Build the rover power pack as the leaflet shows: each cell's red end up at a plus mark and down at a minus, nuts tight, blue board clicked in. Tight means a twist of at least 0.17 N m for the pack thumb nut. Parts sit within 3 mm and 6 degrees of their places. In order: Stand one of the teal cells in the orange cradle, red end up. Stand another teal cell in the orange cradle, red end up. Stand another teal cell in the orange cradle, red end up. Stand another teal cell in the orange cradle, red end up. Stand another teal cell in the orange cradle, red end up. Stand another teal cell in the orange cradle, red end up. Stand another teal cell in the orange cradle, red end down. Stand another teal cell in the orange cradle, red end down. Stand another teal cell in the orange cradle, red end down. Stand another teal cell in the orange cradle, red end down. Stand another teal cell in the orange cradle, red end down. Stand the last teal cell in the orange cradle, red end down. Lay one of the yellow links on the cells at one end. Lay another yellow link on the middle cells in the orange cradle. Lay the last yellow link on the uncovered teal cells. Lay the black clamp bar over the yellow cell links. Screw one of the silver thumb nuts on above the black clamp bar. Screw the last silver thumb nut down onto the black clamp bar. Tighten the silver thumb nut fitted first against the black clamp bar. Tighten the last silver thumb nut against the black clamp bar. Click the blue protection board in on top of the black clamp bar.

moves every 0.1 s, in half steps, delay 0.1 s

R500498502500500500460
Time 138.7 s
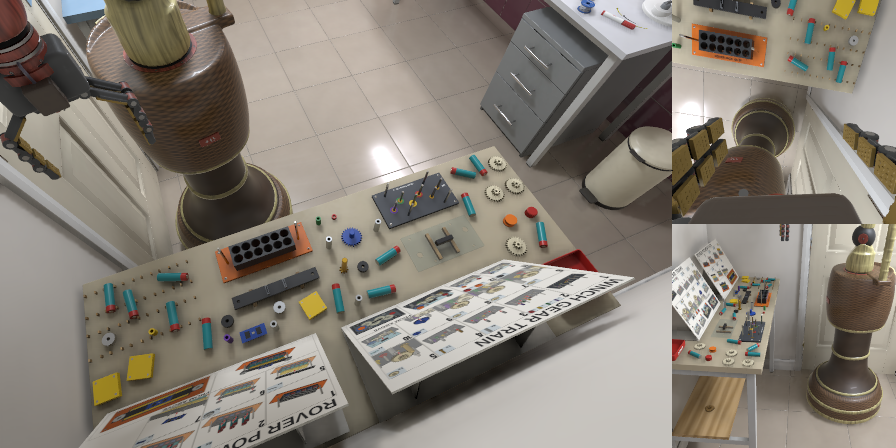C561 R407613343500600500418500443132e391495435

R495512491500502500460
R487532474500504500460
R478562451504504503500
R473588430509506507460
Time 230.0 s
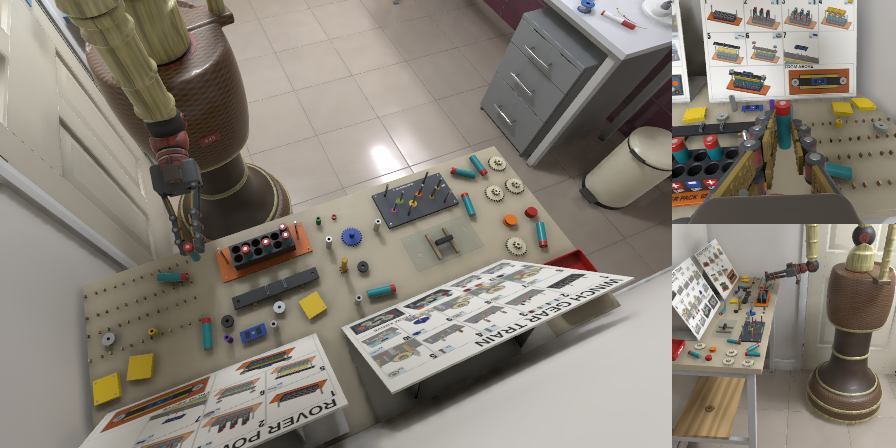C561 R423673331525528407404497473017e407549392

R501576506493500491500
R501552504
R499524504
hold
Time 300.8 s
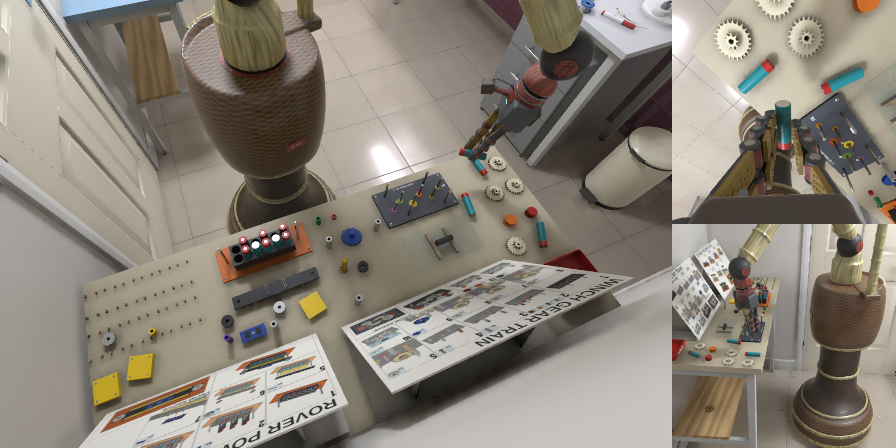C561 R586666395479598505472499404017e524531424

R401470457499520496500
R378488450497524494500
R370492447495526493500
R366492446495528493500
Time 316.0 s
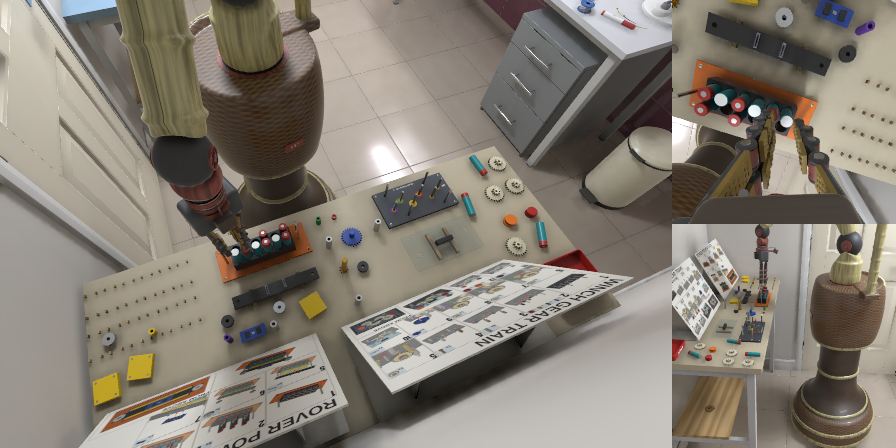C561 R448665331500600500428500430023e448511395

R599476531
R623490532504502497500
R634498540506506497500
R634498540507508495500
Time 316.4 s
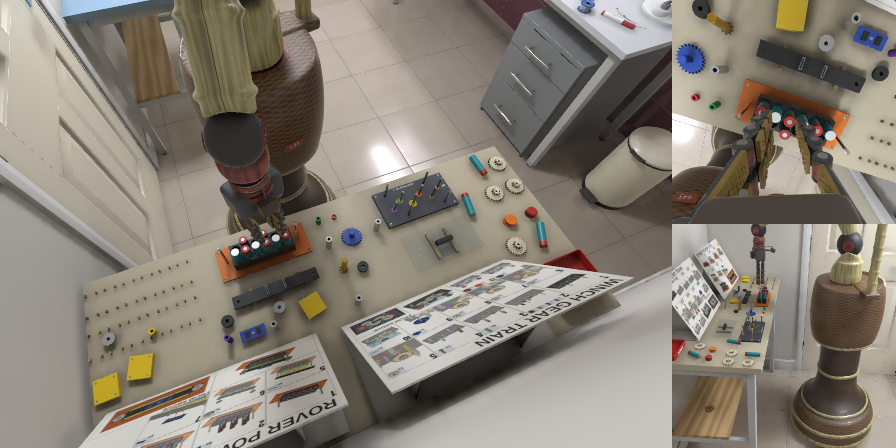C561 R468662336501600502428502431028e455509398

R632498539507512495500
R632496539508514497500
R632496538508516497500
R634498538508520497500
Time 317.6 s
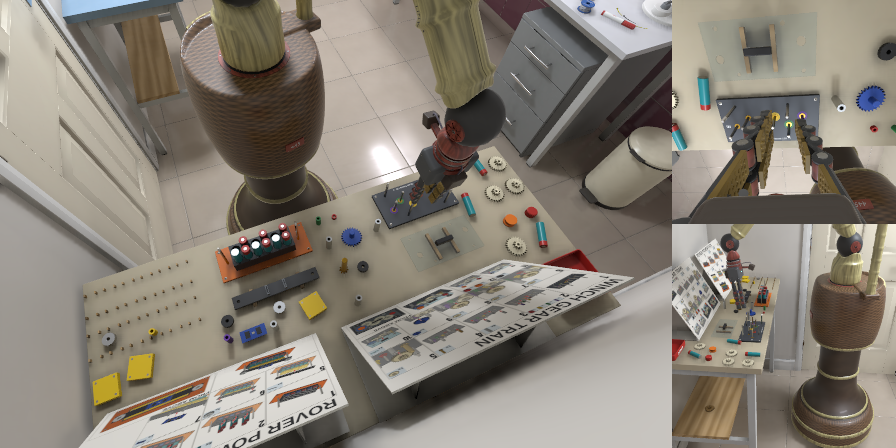C561 R555662360499598519405505468028e501522402

R631498535505520505500
R625502533505516505500
R603518528503512504500
R576536520504510503500
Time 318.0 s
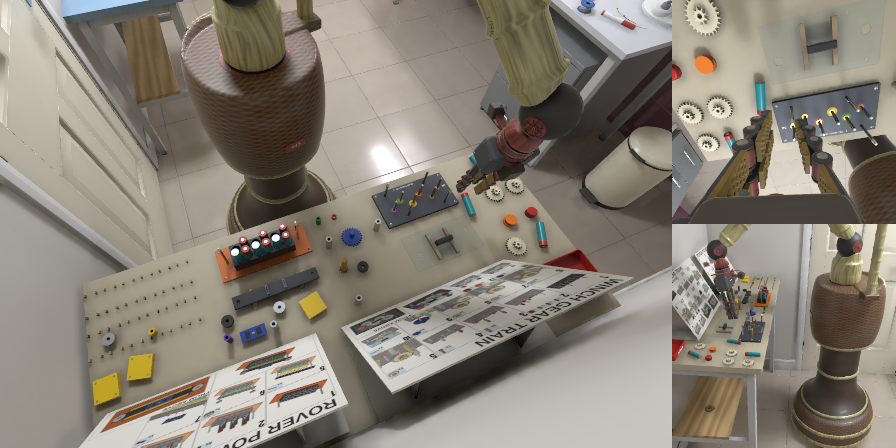C561 R578663366496597522402501478028e513529403

R539550511502510500500
R514552504500508498500
R500534500500506498500
hold
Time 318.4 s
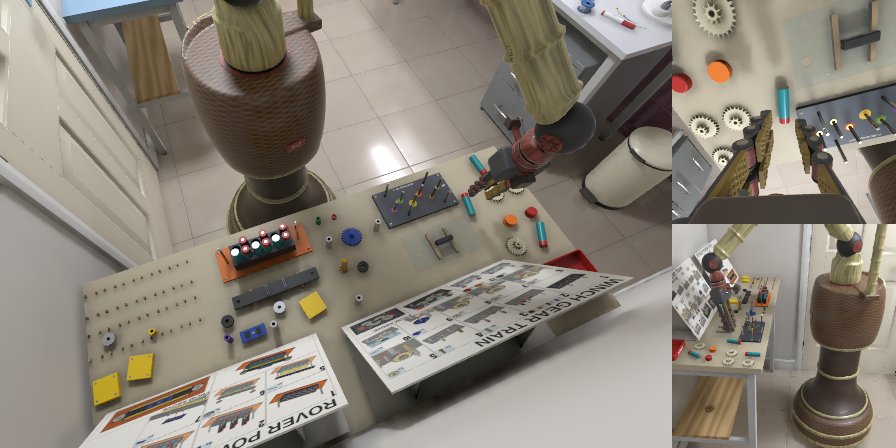C561 R586674369495597524401499484028e522540402

hold
hold
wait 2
R496498499
R494496499
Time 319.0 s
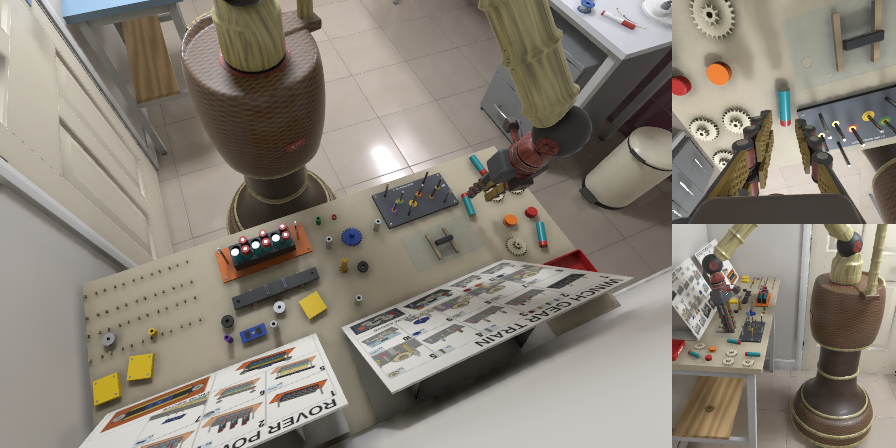C561 R586674368496597524401500485028e522540401

R494496499
hold
hold
hold
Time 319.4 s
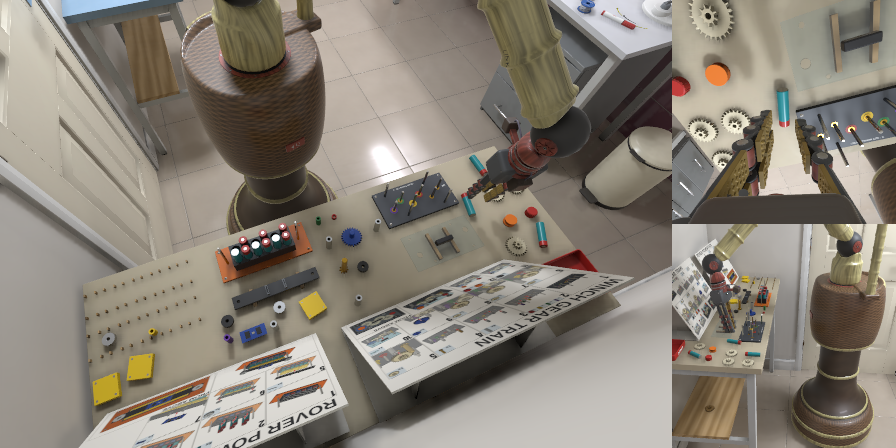C561 R586674368496597524401500485028e521540401

R498530500500498500500
R500560500
R498576502
R500562500
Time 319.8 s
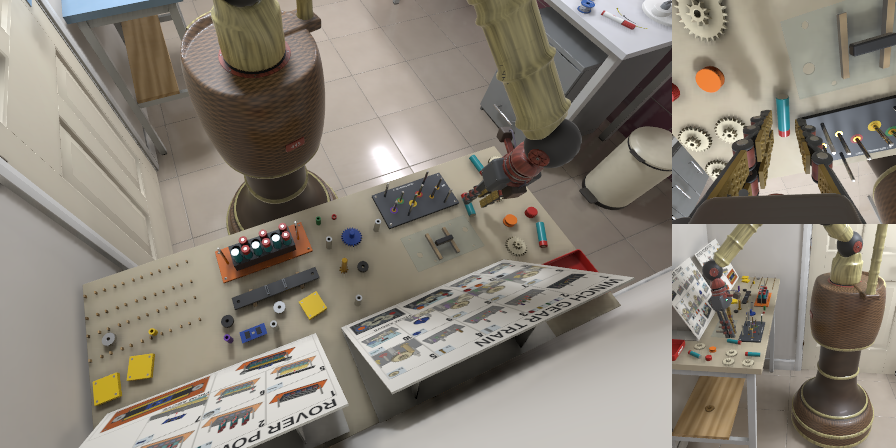C561 R586682368496597524401499484028e524545400

R496536501
R496510501
hold
R496500501500500500472
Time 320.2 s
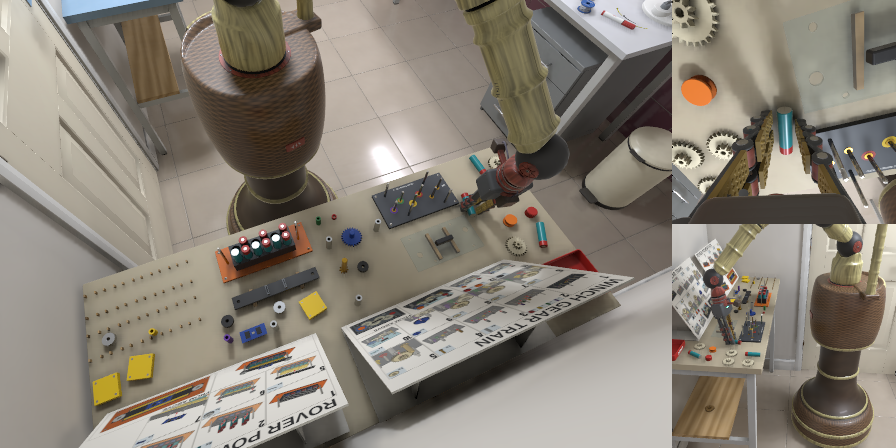C561 R586689368496597523401500484028e526550398

hold
hold
hold
hold
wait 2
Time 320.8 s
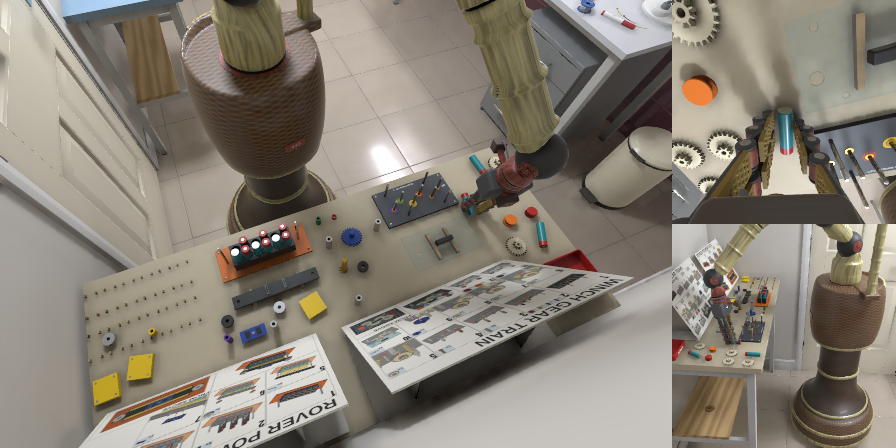C561 R587689368496597523401500484018e526550398

hold
hold
hold
hold
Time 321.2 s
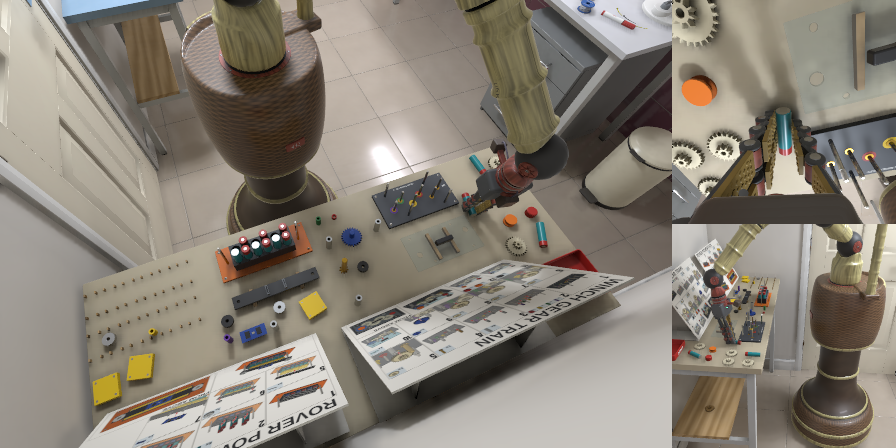C561 R586689368496597523401500484017e526550398

hold
R496474501
R496446501
R498402500498498498500
R494380501498496498500
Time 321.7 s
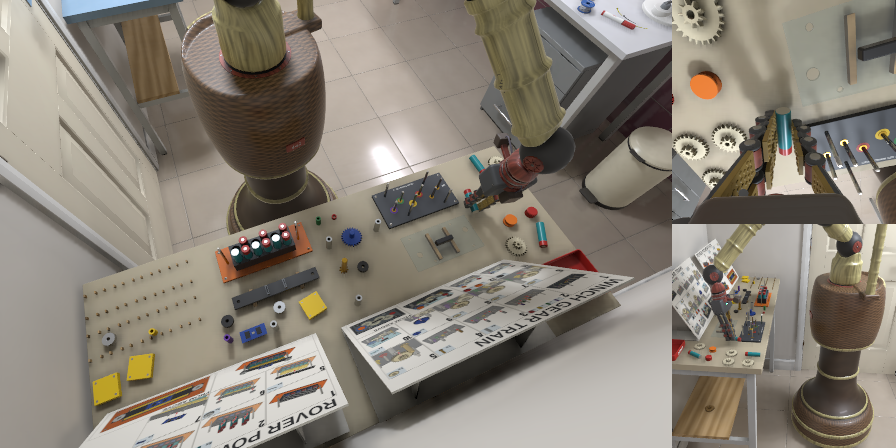C561 R586680368496597523401500484017e523543401

R480380497496496497500
R459406493496496499500
R424440480496500497500
R395466470494504497500
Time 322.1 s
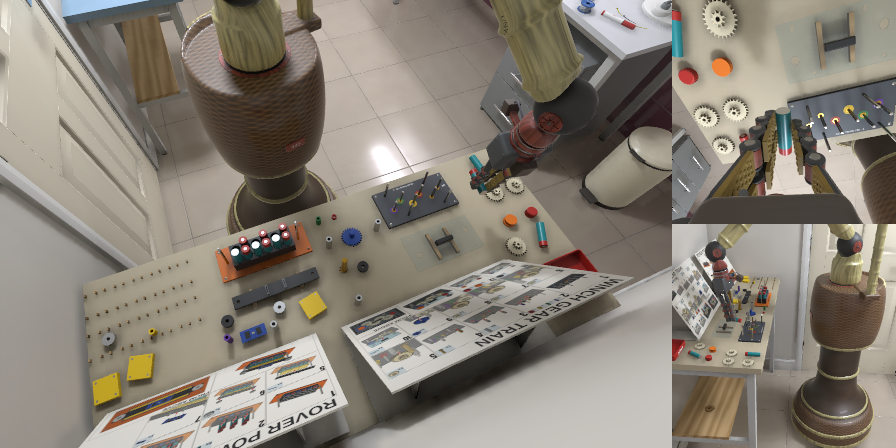C561 R581661367498598520402502481017e516531405

R371484465492506497500
R364488464490504497500
R359492465488504498500
R359494465488506500500
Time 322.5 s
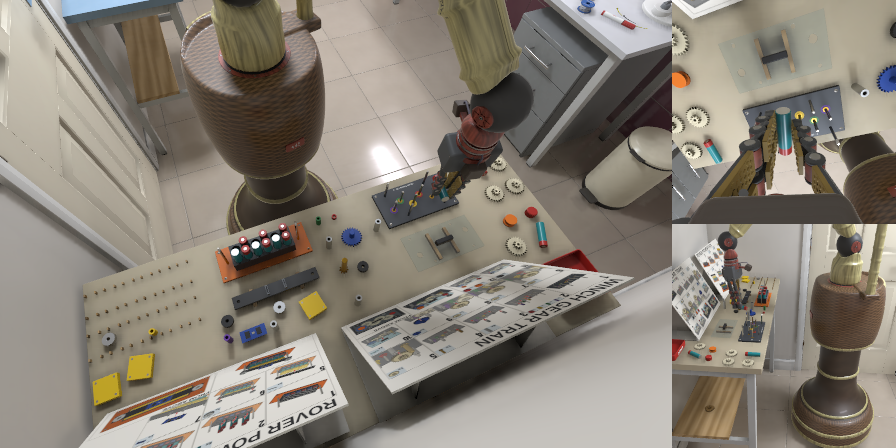C561 R551658358502599513401504485017e496517405

R360494463486508500500
R360494461486508500500
R360494463486508502500
R360494463483508504500
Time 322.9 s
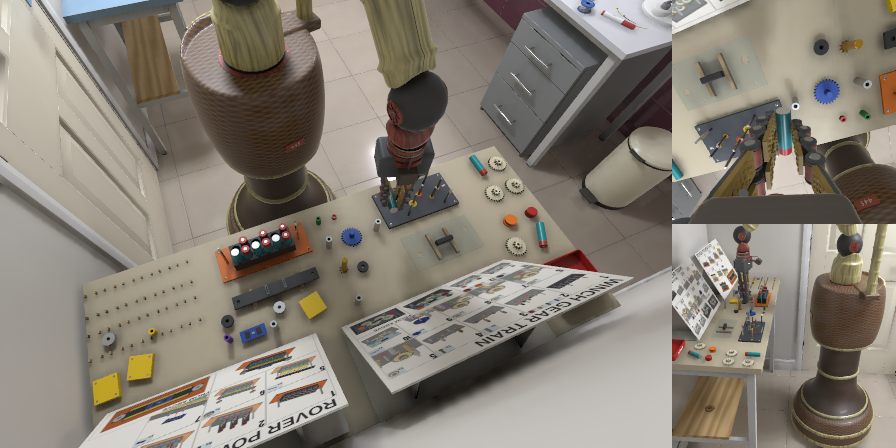C561 R522658351504600504401504491017e480510407

R363494466478510499500
R369492469469510494500
R372494473457510488500
R380494478451510488500
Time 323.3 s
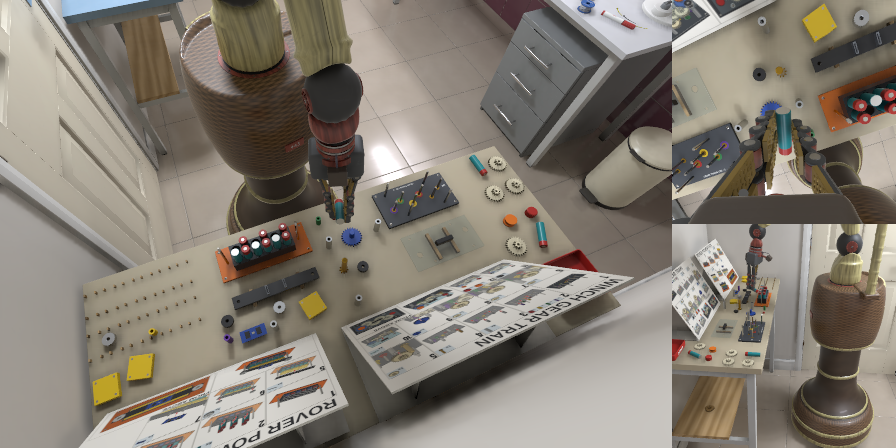C561 R495657344509598482400508496017e465504414

R413494487461508493500
R453494492476506497500
R473496490486504498500
R473498490488502498500
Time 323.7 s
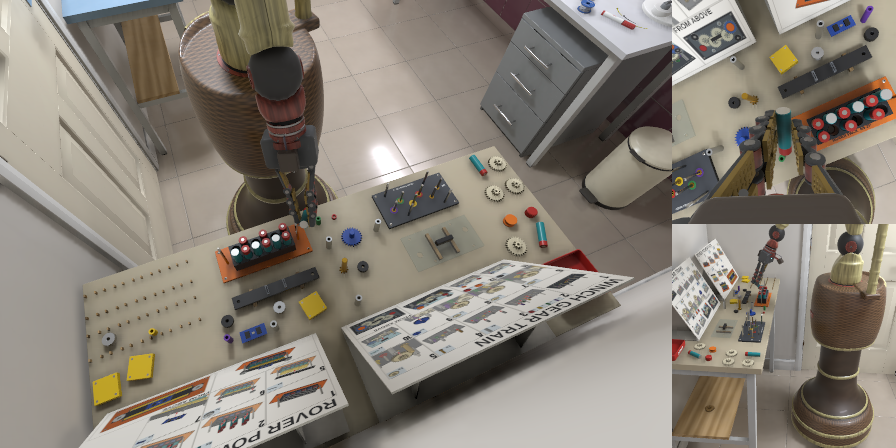C561 R483656342512592463401512499017e459503419

R470498496488502498500
R470494498488504498500
R470494498488504498500
R468496486486504498500
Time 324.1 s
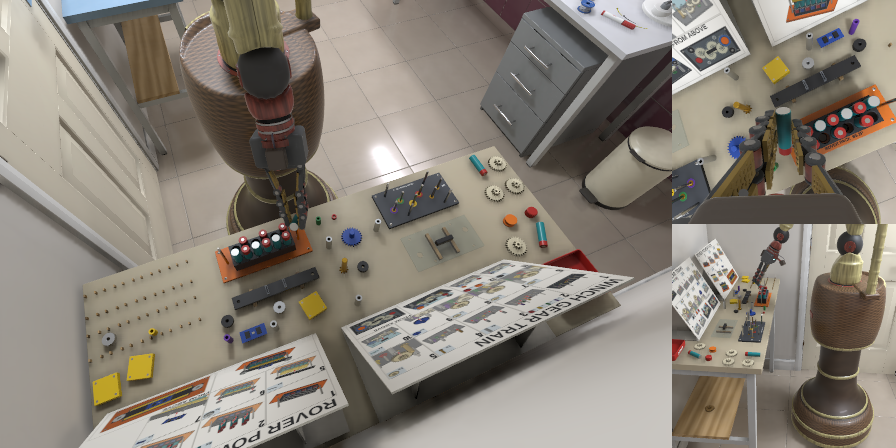C561 R477656341512588455401513500017e456504422

R455498462478506499500
R437500439470508500500
R415498422461512503500
R398496416455514506500
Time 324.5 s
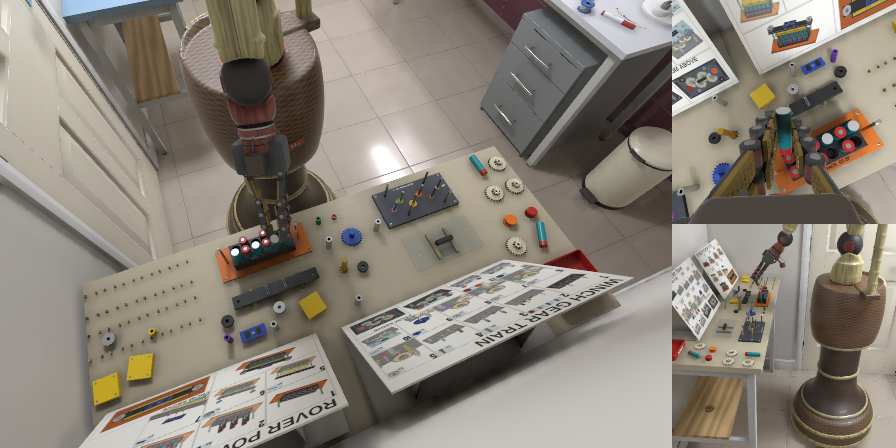C561 R468657332511580441401514501017e454506419

R385498426453516508500
R378498444452518510500
R383498467458518513500
R390500490462518515500
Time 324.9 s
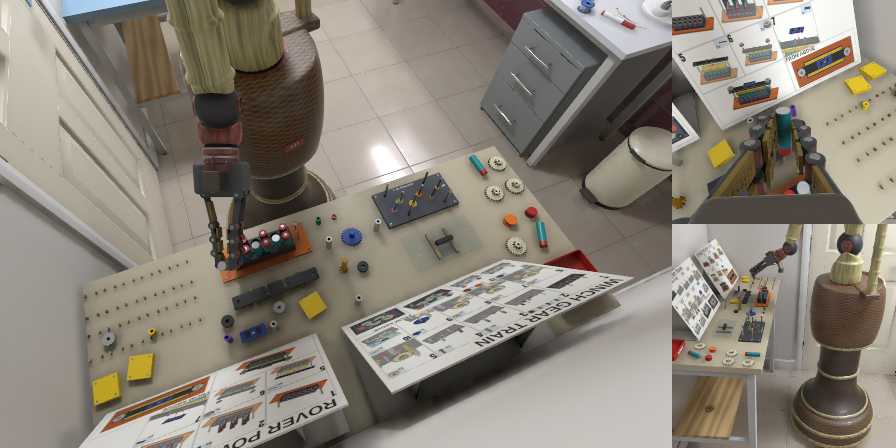C561 R442657316498555416401510509017e444519405

R398510511466520516500
R410524528468518514500
R440548539474512513500
R468566542478508511500
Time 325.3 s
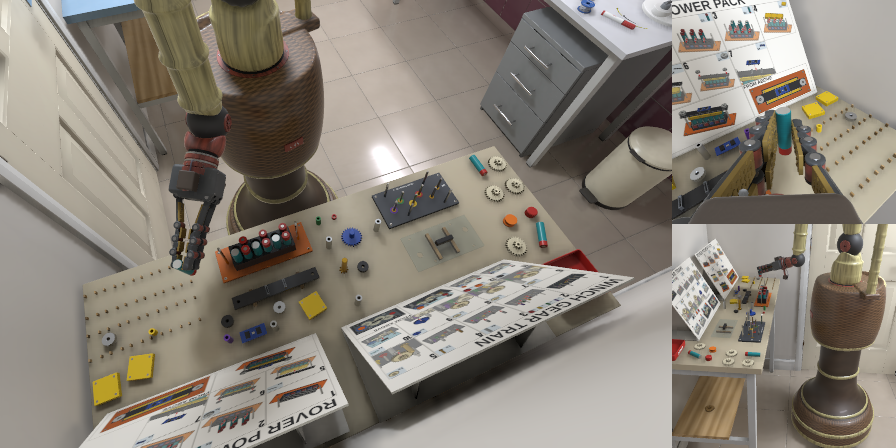C561 R424663320485535407402504518017e436535396

R492570543483504510500
R505566541487502508500
R505564527491500505500
R502558512
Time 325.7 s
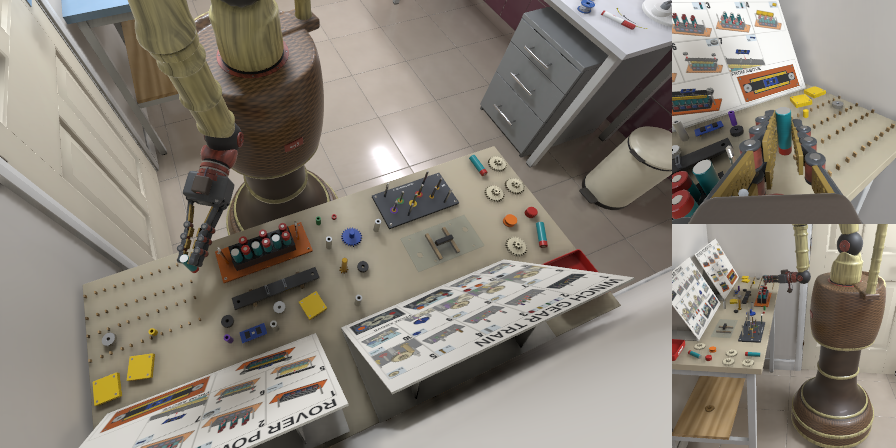C561 R423677328481524405402500519017e435556387

R499534504
Re512510544
R500496502
hold
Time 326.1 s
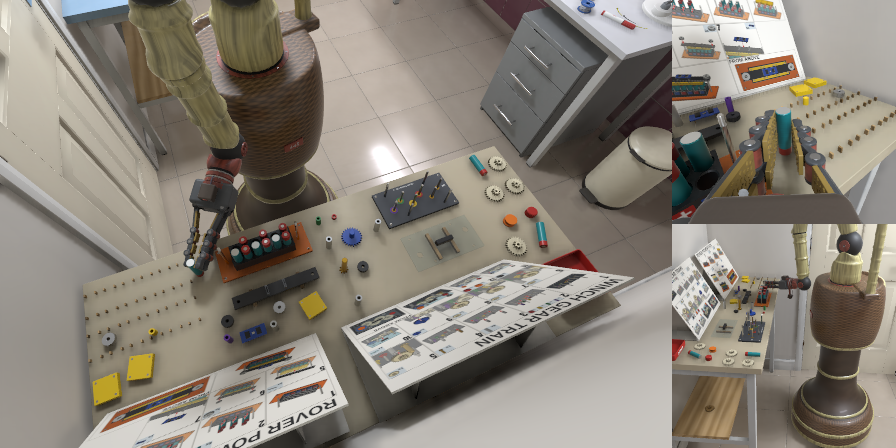C561 R423682328482524405402500519017e435561388

hold
Re509498521
Re509498521
hold
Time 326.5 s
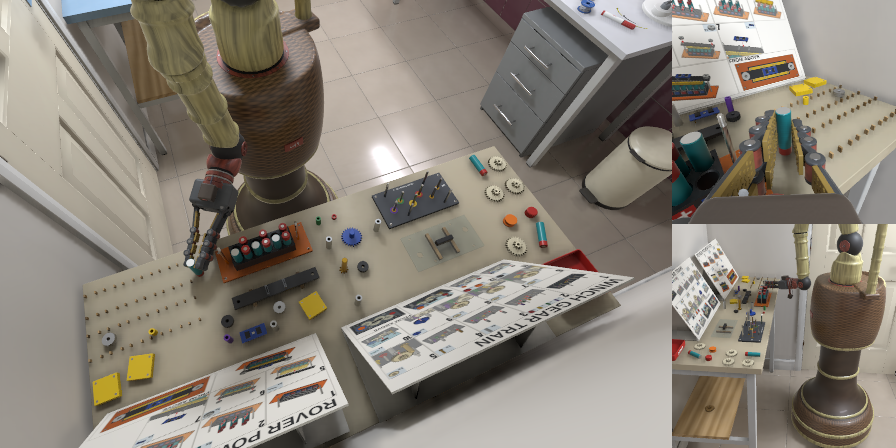C561 R423682328482524405402500519017e435561390

hold
hold
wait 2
R501496504
R503496506
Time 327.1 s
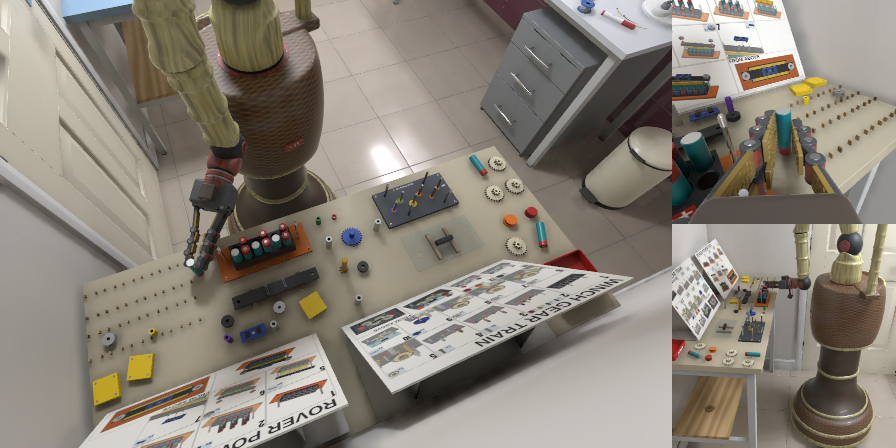C561 R423682328482524405402500519017e435561390

hold
hold
hold
hold
R500500502
